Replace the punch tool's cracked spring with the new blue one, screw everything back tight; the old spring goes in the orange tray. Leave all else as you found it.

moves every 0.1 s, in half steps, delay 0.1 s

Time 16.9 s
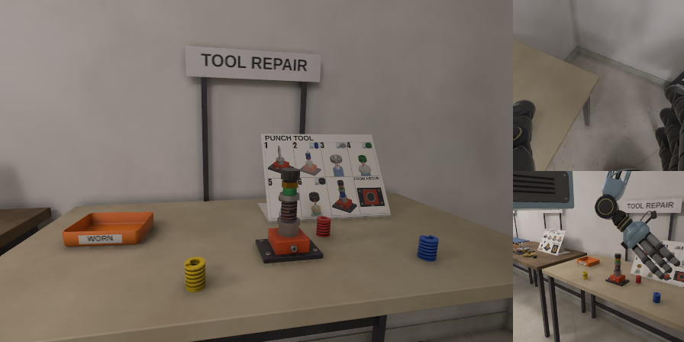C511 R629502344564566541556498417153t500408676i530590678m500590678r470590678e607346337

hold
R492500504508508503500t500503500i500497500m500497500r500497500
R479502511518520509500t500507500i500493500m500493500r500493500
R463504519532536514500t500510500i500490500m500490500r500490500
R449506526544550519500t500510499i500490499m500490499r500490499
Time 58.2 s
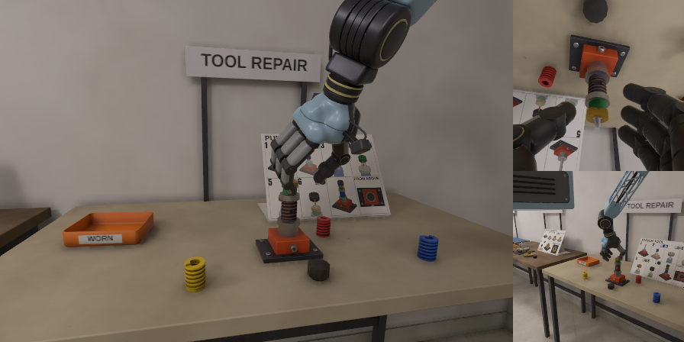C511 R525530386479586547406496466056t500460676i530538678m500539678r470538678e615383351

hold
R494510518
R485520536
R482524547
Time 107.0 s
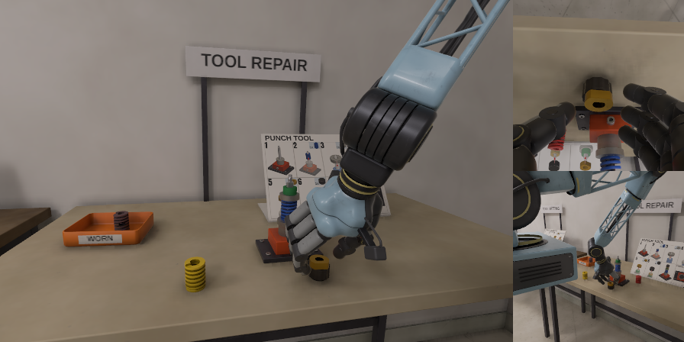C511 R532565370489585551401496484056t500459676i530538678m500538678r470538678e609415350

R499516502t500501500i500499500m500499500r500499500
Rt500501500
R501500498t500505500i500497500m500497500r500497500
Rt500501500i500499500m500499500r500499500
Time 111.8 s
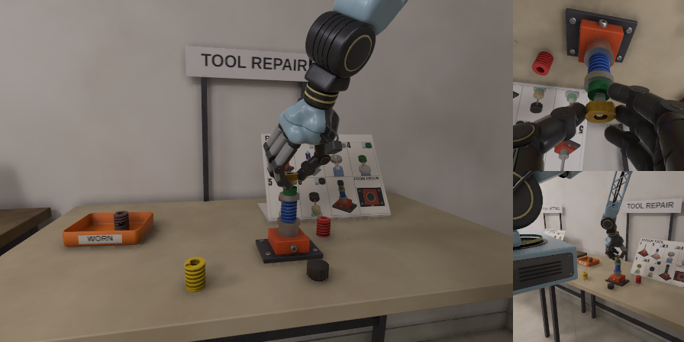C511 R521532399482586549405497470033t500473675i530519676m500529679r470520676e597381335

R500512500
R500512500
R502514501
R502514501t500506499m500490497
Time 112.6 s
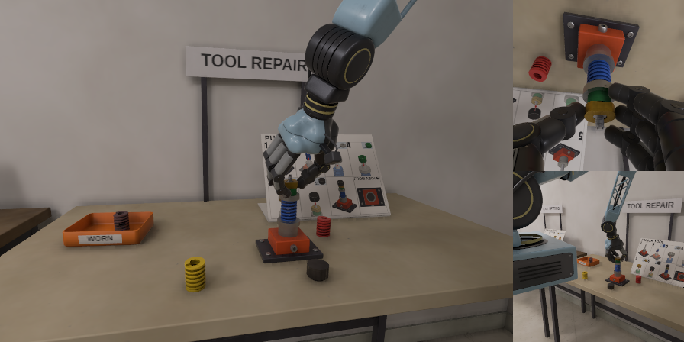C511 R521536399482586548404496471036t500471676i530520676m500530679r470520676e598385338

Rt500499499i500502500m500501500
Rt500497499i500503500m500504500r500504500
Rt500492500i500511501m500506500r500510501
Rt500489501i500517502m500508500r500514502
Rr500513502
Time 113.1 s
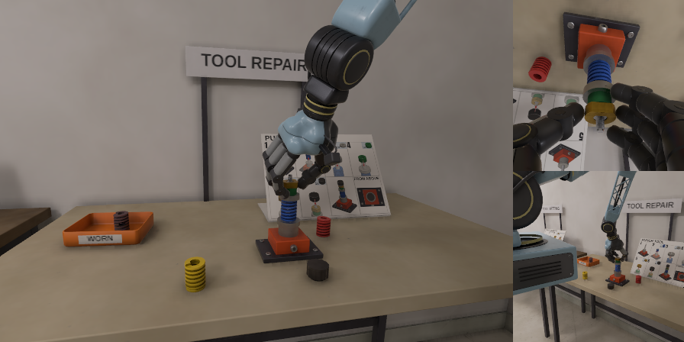C511 R521536400482586548404497471045t500467675i530527677m500535679r470527677e598385338

Rr500509501
Rm500501499
hold
hold
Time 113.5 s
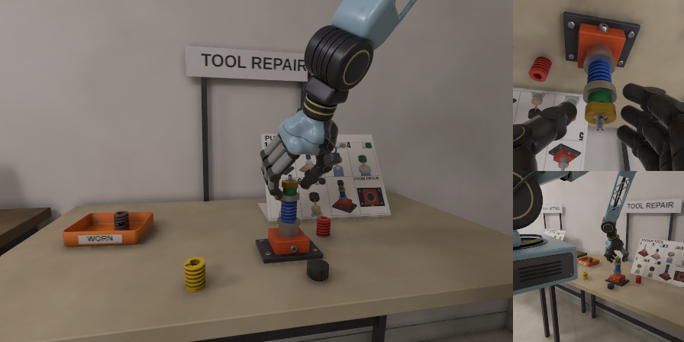C511 R521536400482586549404497471056t500460676i530538678m500539678r470538678e598385338

Rr500501500
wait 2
R506496482
R511492463t500498500i500502500m500501500r500501500
R517492445t500496500i500503500m500503500r500503500
R520500437496498499500
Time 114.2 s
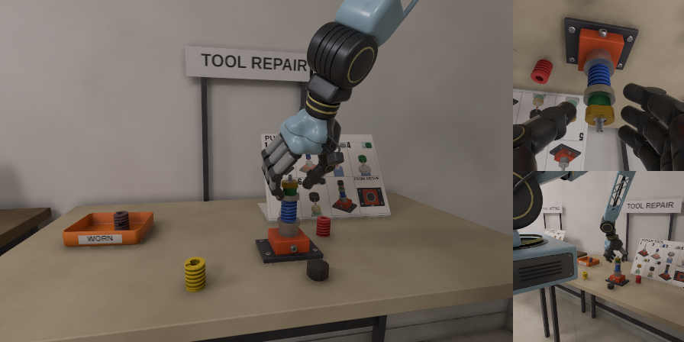C511 R522535395482585549404497471057t500459676i530539678m500539678r470539678e601383336

R521522443485496493500m500502500
R523540454476496489500
R519546462470494487500
R519546469471494488500e447498500
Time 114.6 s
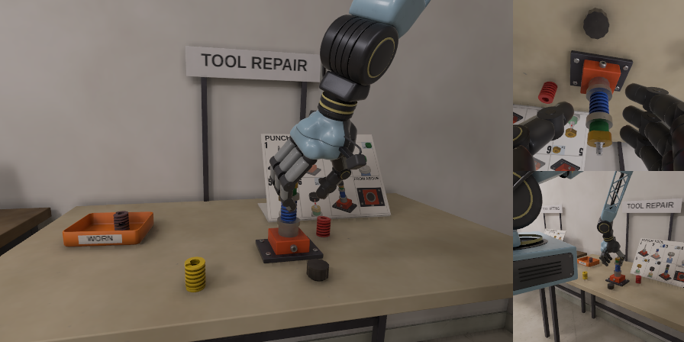C511 R527541383486591538405498469062t500457676i530541678m500541678r470541678e594380335

R517544475473496489500e489526517
R517548475473496489500e532554534
R517556478471494488500e544576544
R516562482470494487500e542590547
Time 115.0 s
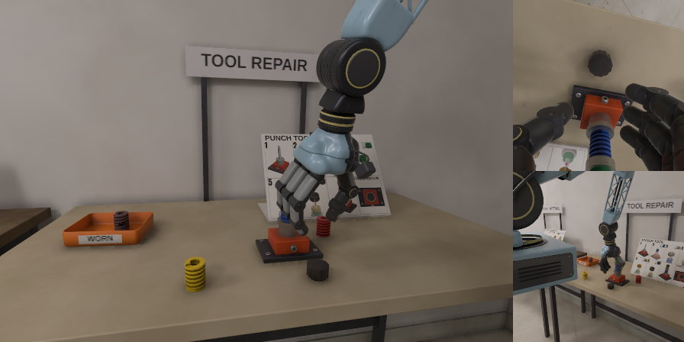C511 R531551377493598519406500465062t500456676i530541678m500541678r470541678e597389341

R510556487471496488500e529582540
R505542491479496491500
R501522493488498496500
R500508497
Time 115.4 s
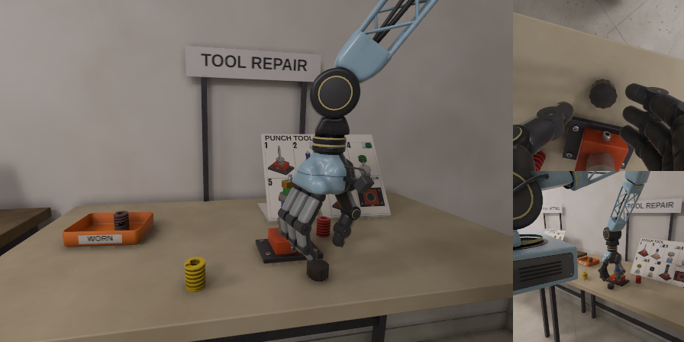C511 R533561374500600501408500462062t500456676i530541678m500541678r470541678e601403347

hold
hold
R498516496
R496532492500498500500t500502500i500498500m500499500r500498500
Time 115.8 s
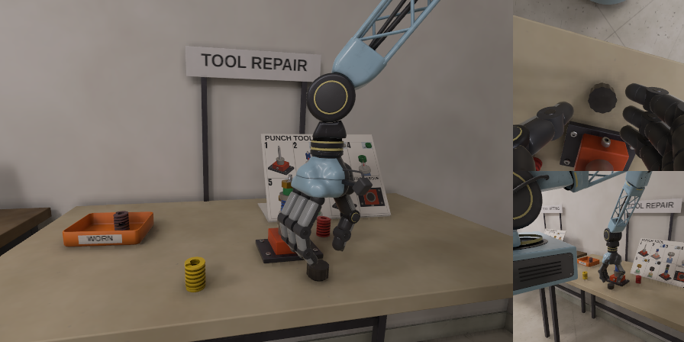C511 R533562374500600500407500462062t500456676i530541678m500541678r470541678e601404347

R496540492i500499500r500499500
R496538495t500506499i500497500m500497500r500497500
R498532499t500502500
R502526501t500504500r500497500
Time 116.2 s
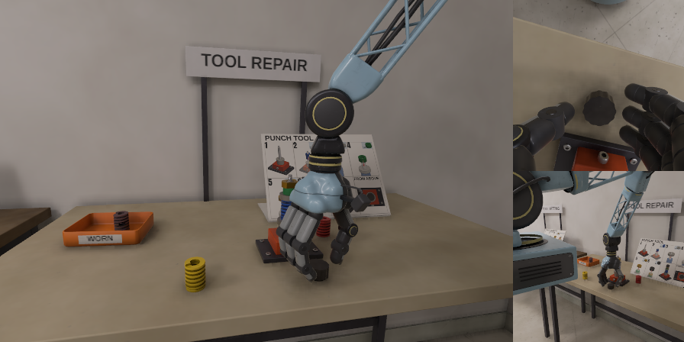C511 R532570372500600500408500461057t500459676i530539678m500540678r470539678e597409350

R502514501t500500501r500499500
hold
Rt500499500
Rt500502500i500498500m500498500r500498500
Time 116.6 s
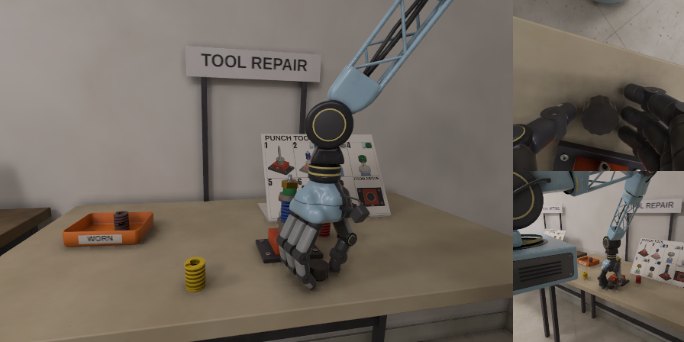C511 R532573372500600500408500461056t500460676i530538678m500539678r470538678e597410350

R500500500t500506500i500495500m500495500r500494500
Rt500509500i500492500m500492500r500491500
Rt500511500i500490500m500490500r500489500
Rt500512500i500489500m500489500r500489500
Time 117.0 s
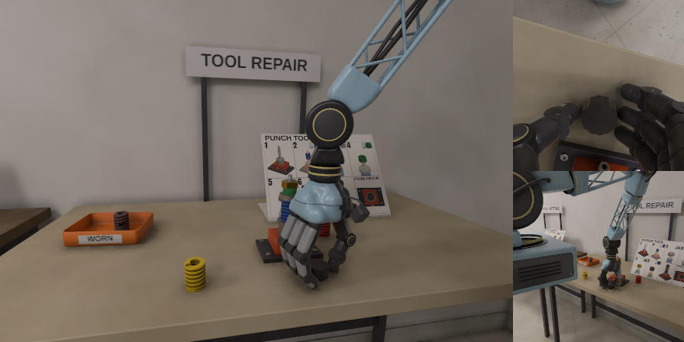C511 R532573372500600500408500461042t500468676i530531678m500532678r470530678e597410350

Rt500505500i500488500m500501500r500489500
Rt500504499i500501500m500498499r500500499
Rt500508497i500501499m500494498r500500499
Rt500513495i500500498m500489497r500499498
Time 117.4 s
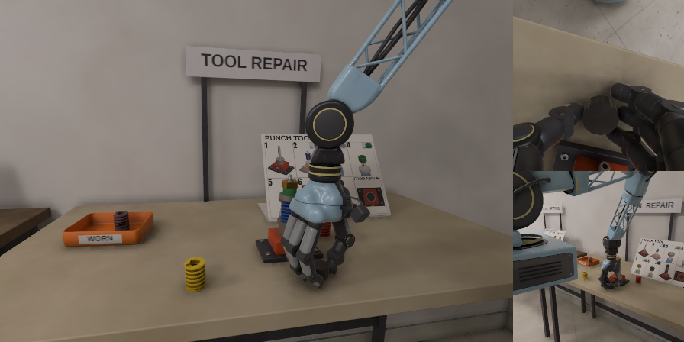C511 R532573372500600500408500461040t500470677i530525678m500533678r470523678e597410350

Rt500514494i500496498r500496498
Rt500514495i500495499m500487497r500495499
Rt500513496m500485497
Rt500511497i500498500
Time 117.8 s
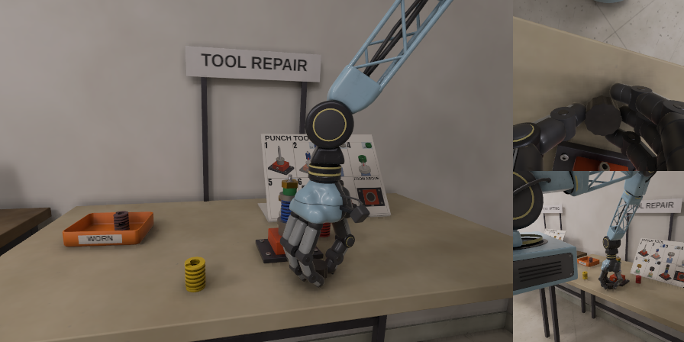C511 R532573372500600500408500461038t500474675i530521676m500535679r470519676e597410350

hold
Rt500511497m500483496
R500498500e503500500
R500482500e508490496
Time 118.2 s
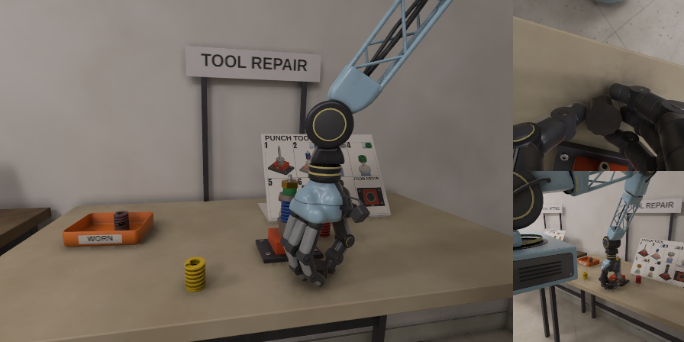C511 R532573372500600500408500461038t500474675i530520676m500535679r470518676e597410350

R500464500500498500500e513476490
R499448504500484500500e521468486
R499438504500466500500e529470485
R498420509500446500500e542464482
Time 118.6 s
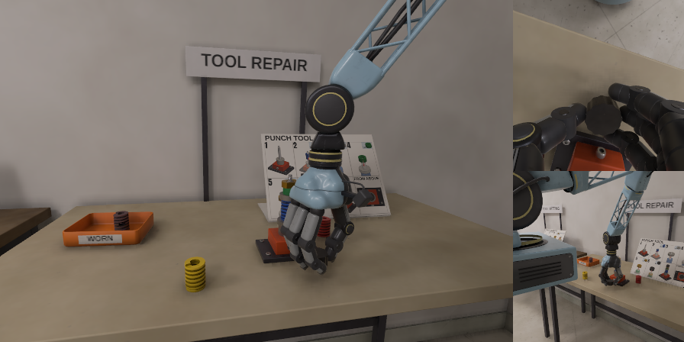C511 R532563373500600500413500450038t500474675i530520676m500535679r470518676e601405348

R498408509500434500500e547462478
R495400509500428500500e547462475
R491400511500428500500e544468476
R489400514500428500500e540472478
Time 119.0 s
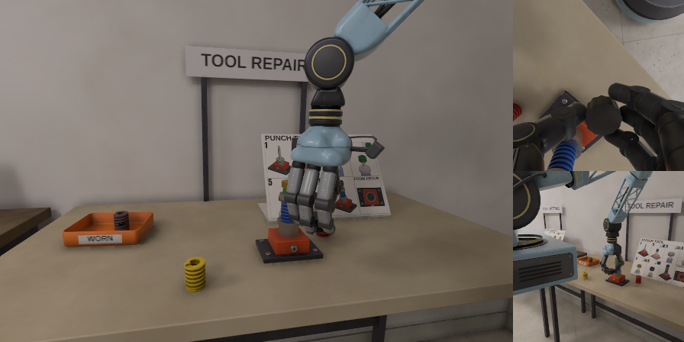C511 R531543375500600501449501414038t500474675i530520676m500535679r470518676e611396342

R488404516498428499500e536480483
R482418529498426499500
R477434546500426500500
R471454561500428500500
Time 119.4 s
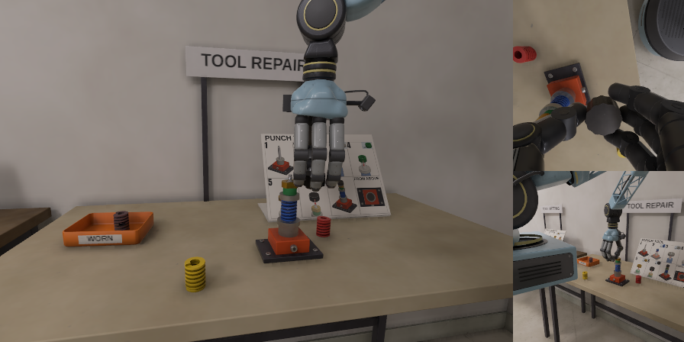C511 R527525381500600501502501400038t500474675i530520676m500535679r470518676e617394340

R468470571500430500500
R468484574500434500500e487558530
R471492571500440500500
R478504554500456500500
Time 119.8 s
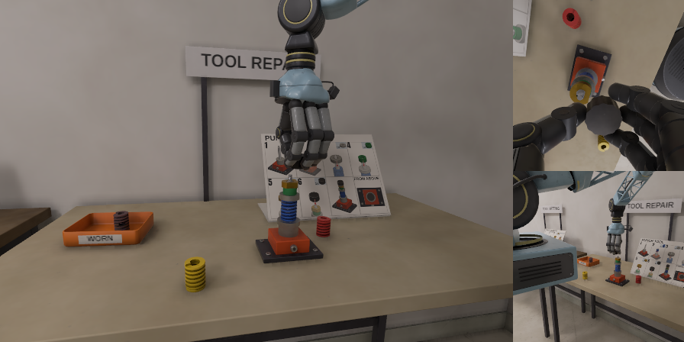C511 R521521397500600499549499413038t500474675i530520676m500535679r470518676e614405346

R486516532502476501500
R492520514502490501500
hold
hold
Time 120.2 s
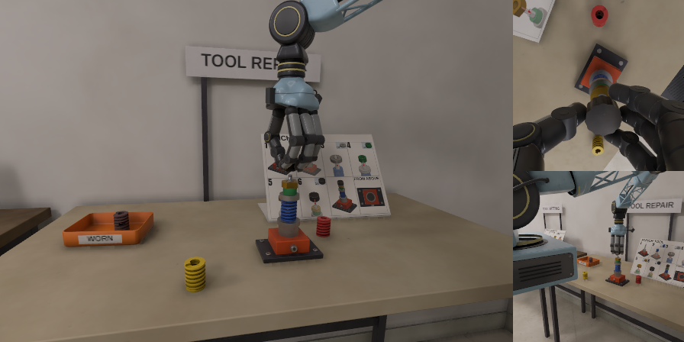C511 R519524401500600499559499419038t500474675i530520676m500535679r470518676e612410348

hold
hold
R502504501
R503508502
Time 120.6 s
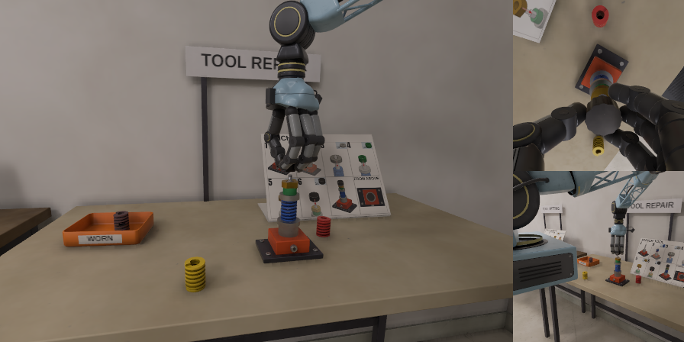C511 R519524401500600500559500419038t500474675i530520676m500535679r470518676e612410348

R503510500i500499500m500482496r500499500
R501508498
R501506498
R503506500
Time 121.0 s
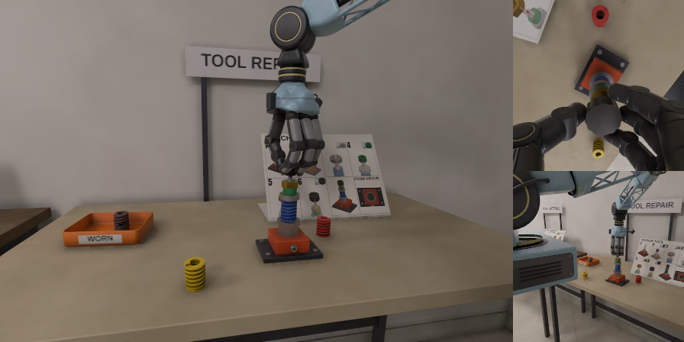C511 R519526401500600500558500419038t500474675i530519676m500535679r470517676e612411349

hold
hold
hold
R506504499
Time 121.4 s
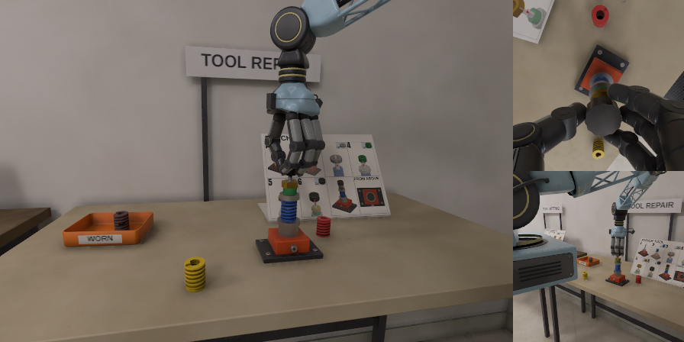C511 R519526401500600500558500419038t500474675i530519676m500535679r470517676e612411349

R507504501
R506506502
R502506504
R494502505
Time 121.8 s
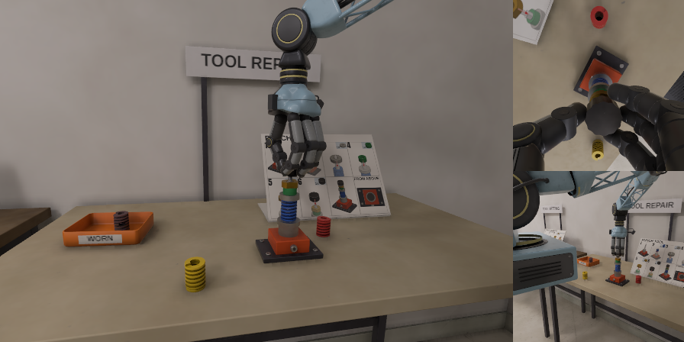C511 R520527401500600499558500419038t500474675i530519676m500535679r470517676e612412349

R492498504t500510497m500480494
R492498501
R492498497m500479495r500499499
R496498495t500508498
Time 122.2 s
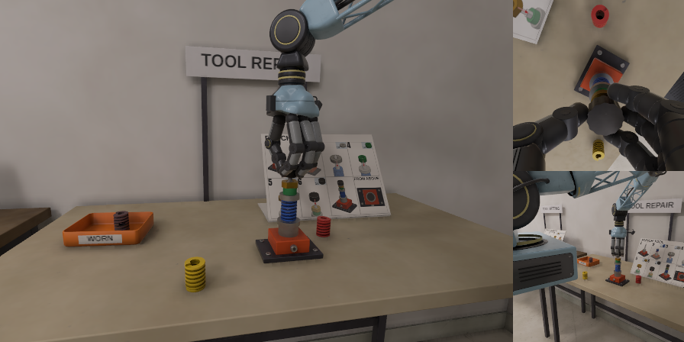C511 R519527401500600499558499419038t500476675i530519676m500537679r470517676e611412349

R499498494m500478494
R501498496
R504498498t500511497i500499500
R504498501
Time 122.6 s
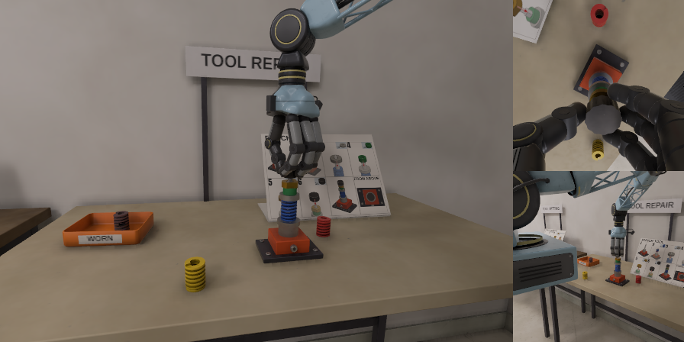C511 R520527401500600500558500419038t500474676i530519676m500535679r470516675e612411349

R505498504
R500498503
R497500500
hold
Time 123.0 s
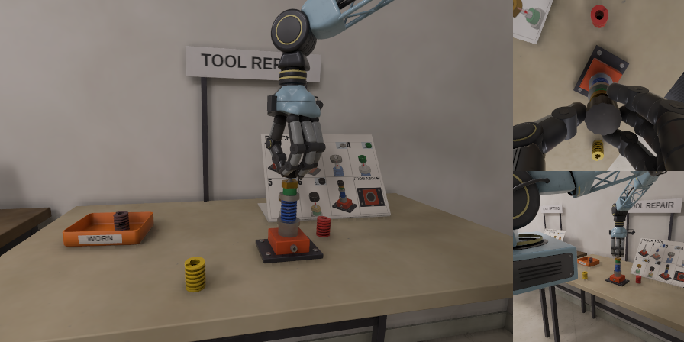C511 R520527401500600500558500419038t500474676i530518676m500535679r470516675e612411349

hold
hold
R498500499
R498504499
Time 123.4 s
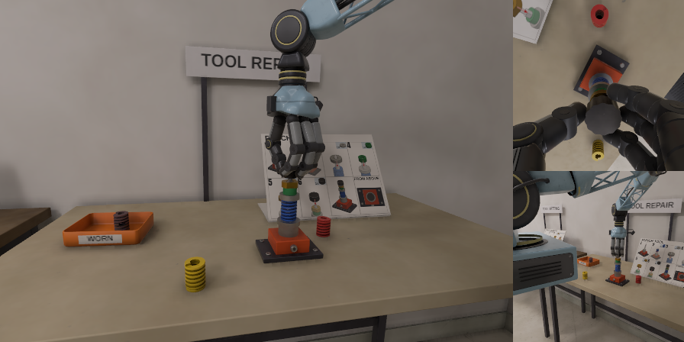C511 R520528401500600500558500419038t500474676i530518676m500535679r470516675e611411349

R500506500e500508503
R500504500e503508502
R500502500500506500500e500500500
R500502500501514498500e497500500
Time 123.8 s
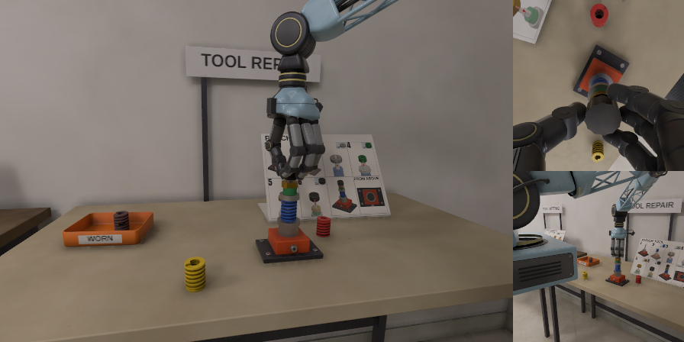C511 R520529401500600499557500418038t500474676i530518676m500535678r470516675e611412349

R500500500501528498500
R500502500502542501500
R503502500502558501500
R503500500500572500500
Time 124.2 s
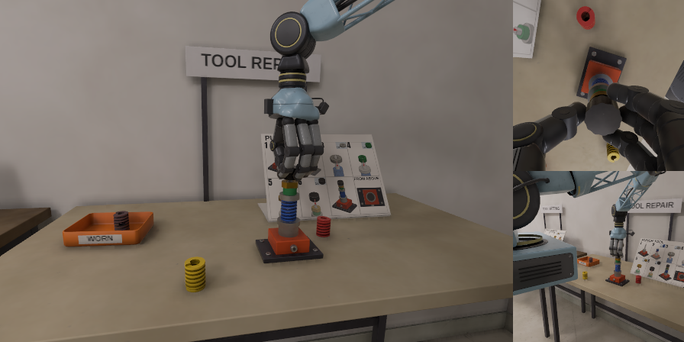C511 R520529401500600500530500405038t500474676i530518676m500534678r470516675e610410348

R502502501500582500500e485476493
R503502500500586500500
R503500500500586500500
R501502498500588500500e464454485
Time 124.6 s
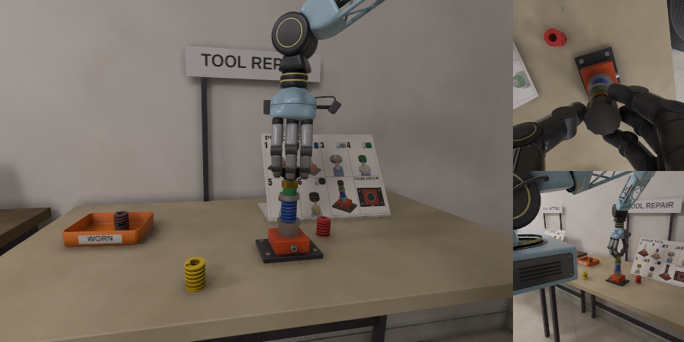C511 R521529401500600500469500405038t500474676i530518676m500534678r470516675e606404347

R500502497500588500500e434430474
R500500497500590500500e413420466
R501500498501592498500
R501500498501594498500m500482496r500500501
